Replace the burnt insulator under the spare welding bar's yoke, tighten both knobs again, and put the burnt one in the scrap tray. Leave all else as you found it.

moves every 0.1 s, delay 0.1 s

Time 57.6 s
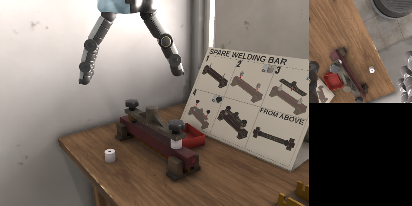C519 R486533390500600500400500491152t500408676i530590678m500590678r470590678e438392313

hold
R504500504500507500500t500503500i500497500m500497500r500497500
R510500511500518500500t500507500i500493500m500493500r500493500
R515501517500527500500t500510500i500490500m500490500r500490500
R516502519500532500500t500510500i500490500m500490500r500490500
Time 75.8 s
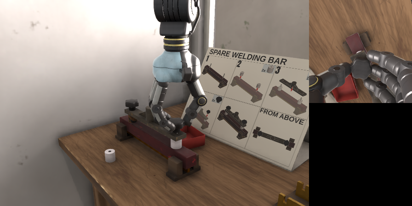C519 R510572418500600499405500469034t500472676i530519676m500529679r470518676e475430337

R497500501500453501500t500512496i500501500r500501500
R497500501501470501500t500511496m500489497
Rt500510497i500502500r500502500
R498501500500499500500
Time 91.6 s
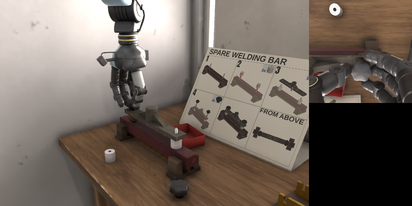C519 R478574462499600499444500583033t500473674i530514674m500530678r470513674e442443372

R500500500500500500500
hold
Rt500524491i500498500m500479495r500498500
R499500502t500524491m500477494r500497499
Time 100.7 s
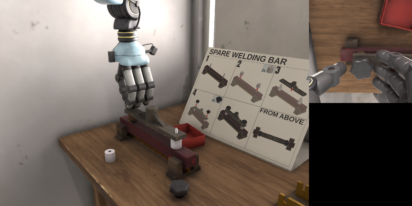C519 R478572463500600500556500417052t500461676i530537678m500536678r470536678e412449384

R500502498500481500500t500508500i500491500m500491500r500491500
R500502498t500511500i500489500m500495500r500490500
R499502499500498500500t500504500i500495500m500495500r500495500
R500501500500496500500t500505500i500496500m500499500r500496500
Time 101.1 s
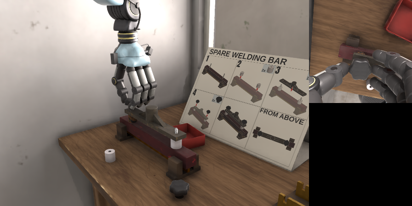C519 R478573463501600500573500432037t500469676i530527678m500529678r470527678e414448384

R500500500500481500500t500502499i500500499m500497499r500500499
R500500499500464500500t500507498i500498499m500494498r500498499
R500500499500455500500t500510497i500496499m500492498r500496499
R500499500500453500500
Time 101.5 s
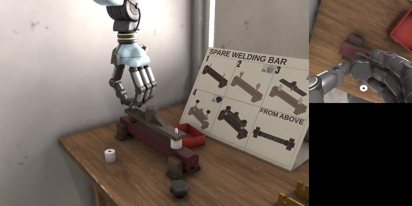C519 R478573463501600500592500462036t500470676i530525677m500529678r470525677e418446382

R500499500500453500500t500510497i500496499m500491498r500496499
R501500500500452500500t500510497
R501500500500452500500m500490498r500498500
R501500500500453500500i500499500
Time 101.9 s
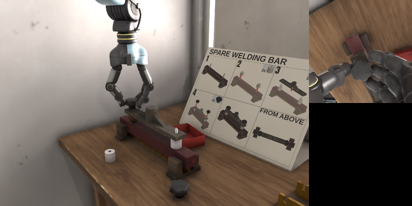C519 R478573463501600500595499530035t500471675i530521676m500529678r470521676e425444379

R501500500500453500500t500510497
R501500500500452501500
R501500500500451501500
R501500500500451500500
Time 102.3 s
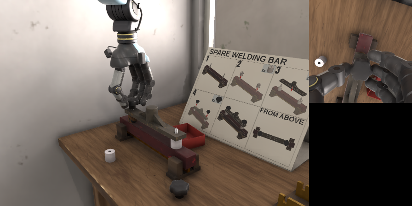C519 R478573463500600501554499584035t500471675i530521676m500529678r470520677e433442375

R500500501500451500500
R501500501500450500500
R501500501500450500500
R500499501499451500500
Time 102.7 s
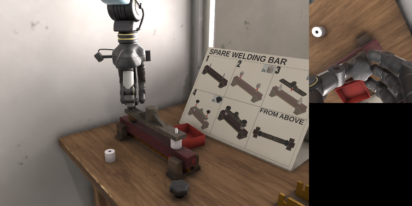C519 R478573463500600501484499599034t500471675i530521676m500529678r470520677e441442372

R500499501499451500500
R500500501500450501500
R500500501500450501500
R500500501500451500500
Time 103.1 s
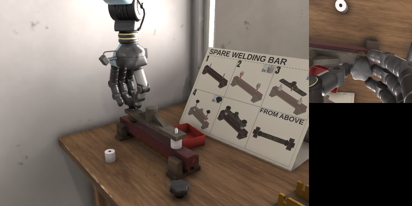C519 R478573463499600500422499563035t500471675i530521676m500529678r470520677e449443369

R499500500500451500500
R499499500500452500500
R499500500500453500500i500499500m500488497r500499500
R498500500500453500500
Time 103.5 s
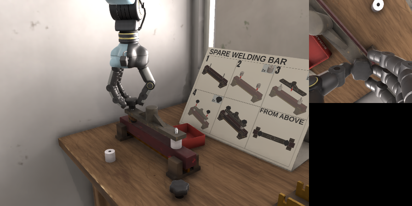C519 R479573463500600500400500506034t500472675i530521676m500530679r470520677e454444367

R499500500500453500500
R499500500500453500500
R499500500500453500500
R500500500500452501500
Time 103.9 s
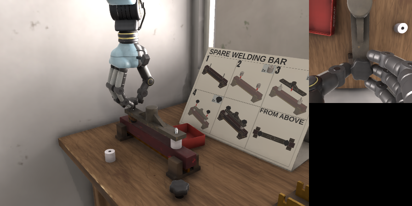C519 R478573463500600500420500441034t500472675i530520676m500530679r470520677e460447364

R499500500500453501500
R499494499500466500500
R499483499
R491480496500504500500
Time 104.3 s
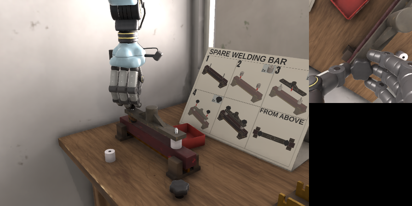C519 R478572463500600500470500405034t500472675i530520676m500530679r470520677e466449361

R480488492500517500500
R469501489500526500500
R464511488500534500500
R464520487500539500500
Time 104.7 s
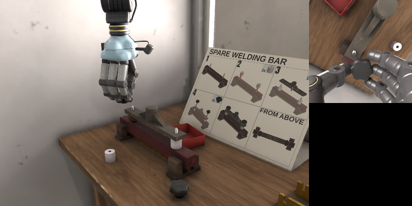C519 R469568460500600500447500415034t500472675i530520676m500530679r470520677e459440360

R468527488500541500500
R472534489499541501500
R478542491499541501500
R485547494500539500500
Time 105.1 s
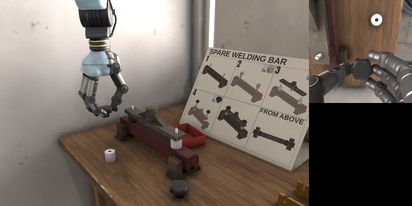C519 R457578455500600500412500453034t500472675i530520676m500530679r470520677e451438365

R491543496500531500500
R496534498500521500500
R500524499500511500500
R500516499
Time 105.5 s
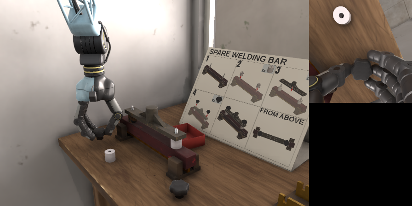C519 R453598453499600499400499499034t500472675i530520676m500530679r470519677e445447373

hold
hold
R500500500
hold
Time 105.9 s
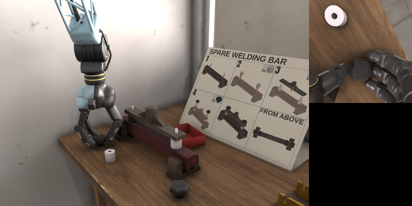C519 R452600453499600499400499500034t500472675i530520676m500530679r470520677e445448374

Rt500506499m500491498
Rt500501500m500498500
R499500501500499500500t500499500m500501500
Ri500501500r500501500
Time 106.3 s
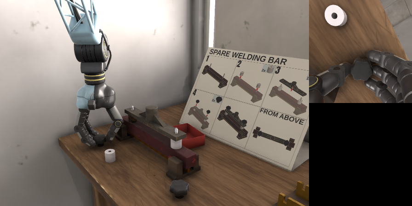C519 R452600453499600499400499500036t500471675i530520676m500531679r470519677e445448374

R499500500500500500500t500499500i500502500m500501500r500502500
Rt500499500m500501500
R500500500t500496500i500505500m500504500r500505500
Rt500491500i500511501m500507499r500511501
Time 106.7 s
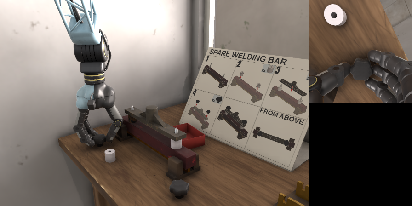C519 R452600454499600499400499499040t500470675i530522676m500533679r470522677e445448374

R500496501i500512501m500505499r500513501
R500484501t500495500i500510501m500501499
R501471500501499500500
R506458498501494500500i500503501
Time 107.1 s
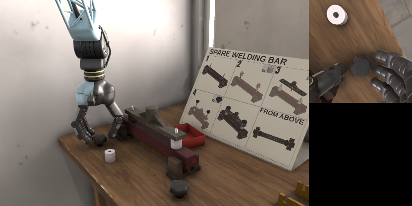C519 R452594454499600500400499499051t500462675i530534677m500537678r470534678e445444372

R513451496500489500500m500499500
R522452494499486500500r500501500
R528457491499484500500
R536464488499483500500
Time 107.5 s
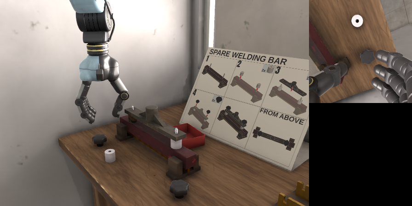C519 R460575451500600500402500480050t500462675i530536678m500536678r470535678e449433362

R541469486500483500500
R545477486500483500500
R548483486500483500500
R549490485499484500500
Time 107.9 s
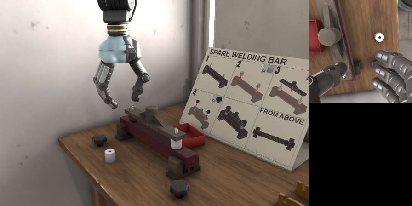C519 R476565446500600500409500459050t500462675i530536678m500536678r470535678e457429354

R547497485499487500500
R536506489500490500500
R522514494500493500500
R510524497500497500500
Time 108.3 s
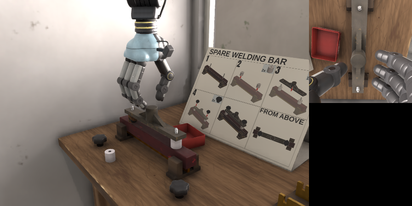C519 R493565441500600500418500443050t500462675i530536678m500536678r470535678e467432347

R504529498
R501525499
R499515500
R499506500
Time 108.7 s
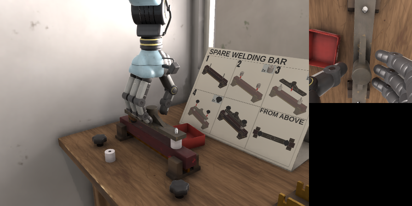C519 R495576440500600499419499442050t500462675i530536678m500536678r470535678e471439350

hold
hold
hold
R499499501t500502500i500497500m500497500r500498500
R498499501t500504500i500495500m500495500r500496500
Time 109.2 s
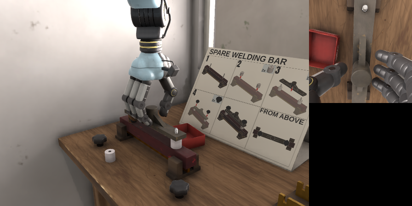C519 R495576440500600500419500442049t500463675i530535678m500535678r470535678e470439350

R497499501i500495500m500495500
R497498501t500504500i500495500m500495500r500496500
Rt500504500i500495500m500495500r500496500
Rt500504500i500495500m500495500r500496500
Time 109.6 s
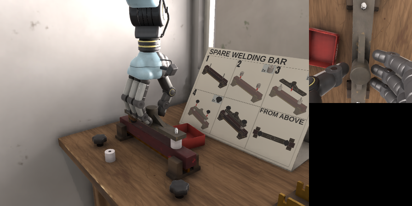C519 R494576441500600500419500442039t500467675i530529678m500529678r470530678e470438350

Rt500504500i500495500m500495500r500496500
R500500500t500504501i500495500m500495500r500496501
Rt500504501i500495500m500499500r500496501
Rt500499500i500495500r500496500
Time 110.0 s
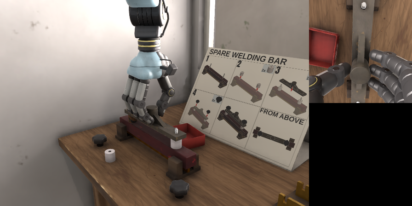C519 R494576441500600500419500442032t500470676i530524678m500526678r470526678e470438350

Ri500495500r500494500
Ri500495500r500494500
Ri500495500r500495500
Ri500495500r500494500
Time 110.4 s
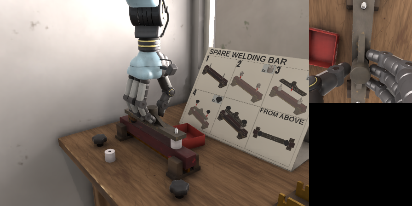C519 R494576441500600500419500442034t500469676i530517678m500527678r470519678e470438350

Ri500495500r500494500
Ri500495500m500500499r500495500
Ri500499500r500494500
Ri500499500r500499500
Rt500510497i500494497m500494499r500495497
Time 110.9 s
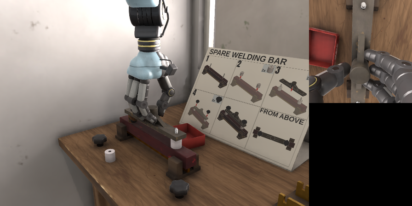C519 R494576441500600500419500442034t500469676i530514679m500527678r470514679e470438350

Rt500520493i500489495m500489497r500490495
Rt500527489i500484493m500485495r500485493
Rt500525490i500485494m500486496
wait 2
R500486499
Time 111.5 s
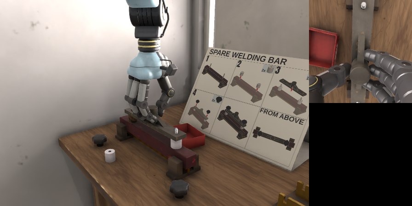C519 R494576441500600499419499442029t500472675i530513678m500524677r470513678e470439350

R500472499t500519493i500488495m500489497r500488495
R499459499t500518494i500488495m500490497r500489496
R498453497t500520493i500487495m500488496r500488495
R497465486t500523492i500486494m500486496r500487495
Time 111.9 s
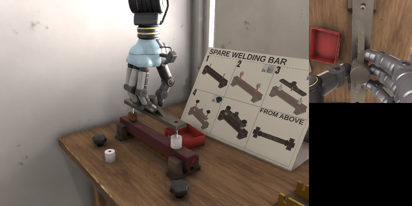C519 R494563440500600500419500442029t500472675i530513678m500525678r470513678e468431346

R495481471t500525490i500485493m500486495r500486494
R493497456500500500500
R492503448
R489510447
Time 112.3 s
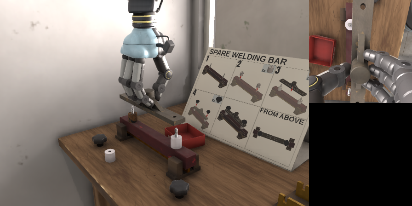C519 R491560427500600500419500442029t500472675i530513678m500524678r470513678e466423339

R487514450
R487519453
R490523453
R493528458
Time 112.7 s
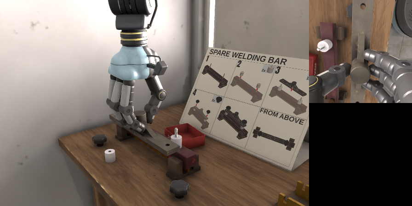C519 R486570404500600500419500442029t500472675i530513678m500524678r470513678e465415329

R494534465
R494542476
R494544486
R497537494
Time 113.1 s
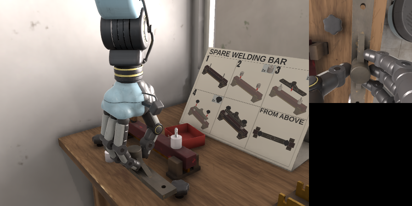C519 R484588393500600500419500442029t500472675i530513678m500524678r470513678e469421333

R499526498
R500516500
R501510500
R500504501
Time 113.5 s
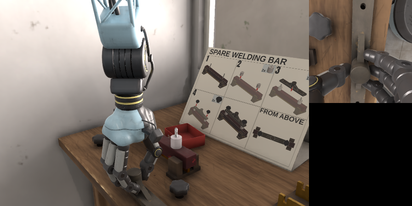C519 R484598392500600500419500442029t500472675i530513678m500524678r470513678e471428338

hold
hold
hold
R500501500t500513496i500493497m500493498r500493498
Rt500499500i500499500m500499500r500499500
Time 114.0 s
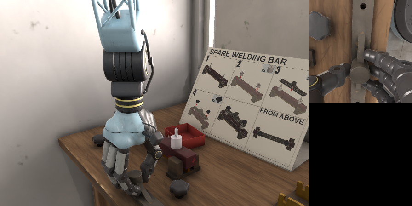C519 R484599393500600500419500442028t500472675i530513678m500524677r470513678e471428339

R500500500i500501500m500501500r500501500
R500500500
Rt500500499i500501500m500501500r500501500
Rt500499500i500501500m500501500r500501500
Rt500495500i500505500m500505500r500505500
R500497500t500490500i500513499m500509500r500514499
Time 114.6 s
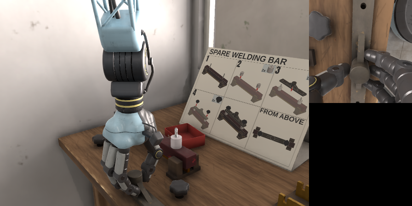C519 R484599393500600500419500442034t500469675i530515678m500526678r470515678e471428339

R500486499i500515500r500515500
R500473500t500495500i500514500m500504500r500514500
R499463505i500508500m500500501e489478484
R498460514t500502501m500498500
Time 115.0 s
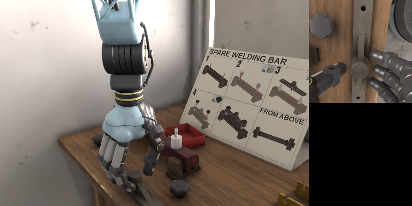C519 R484593393500600500419500442050t500461675i530529678m500534678r470529678e470424336

R497466531t500503501i500501500r500501500
R497474547
R497482556t500503500
R496486558
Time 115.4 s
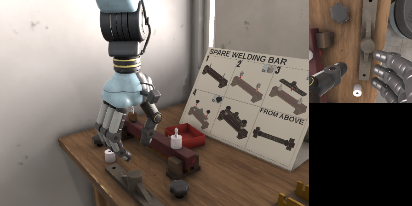C519 R483578408500600500419500442046t500463676i530532678m500533678r470533678e465421337

R495489556
R494490556
R492493555
R492495555
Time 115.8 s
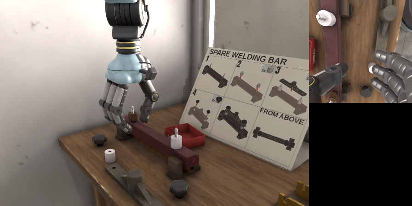C519 R481573431500600499419499442045t500465676i530532678m500533678r470533678e464429348

R493497556501501499500
R495497555
R495501549
R496508539
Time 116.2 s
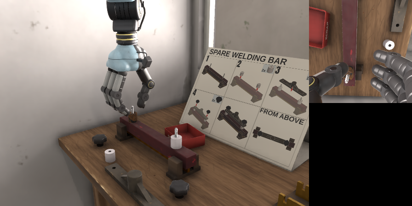C519 R478572452500600499418499443044t500465676i530532678m500532678r470533678e461438358

R498521523
R499530509501500500500
R500528500
R500520499
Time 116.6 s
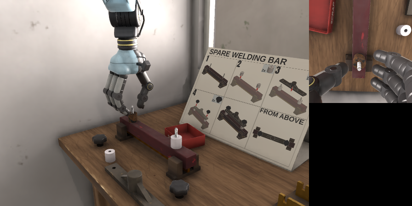C519 R477581463500600499418499443044t500465676i530532678m500532678r470533678e460451367

R499510499
hold
hold
hold
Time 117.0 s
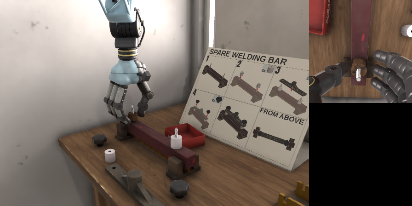C519 R477585463500600500418500443044t500465676i530532678m500532678r470533678e460452367

R501500500t500502500i500499500m500499500r500498500
R502500500t500505500i500495500m500495500r500495500
R503499500t500508500i500492500m500492500r500492500
Rt500511500i500489500m500489500r500489500
R501499500t500512500i500488500m500488500r500488500
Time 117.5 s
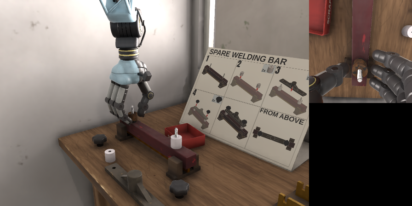C519 R478585463500600500418500443034t500470676i530527678m500527678r470527678e461453367

Rt500501500i500499500m500499500r500499500
R500499500t500504498i500500499m500498499r500500499
Rt500508496i500499498m500495497r500499498
Rt500512495i500496498m500493497r500495498
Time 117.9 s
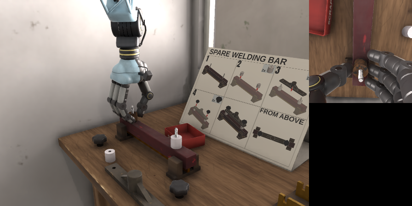C519 R478584463500600500418500443027t500474676i530522678m500524678r470522678e461453367

R500499501i500496499
R500496501t500510497i500496500m500491498
R499491500r500498500
R499480500i500498500m500489498
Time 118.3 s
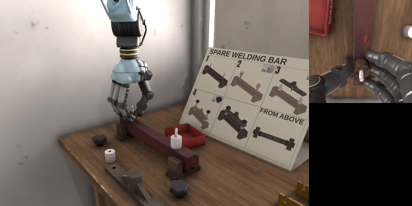C519 R479584463500600500418500443024t500478674i530518676m500525678r470517676e461453367

R498470500m500488497r500498500
R498465499t500510497i500499500
R500466498
R514476492i500499500m500488496r500499500
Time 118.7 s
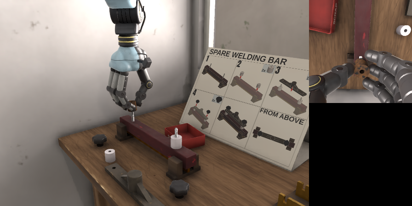C519 R478573463500600500418500443024t500478675i530516676m500525679r470515676e460446364

R529488486i500499500m500486496r500499500
R542498479
R546502477i500499500r500499500
R548504475
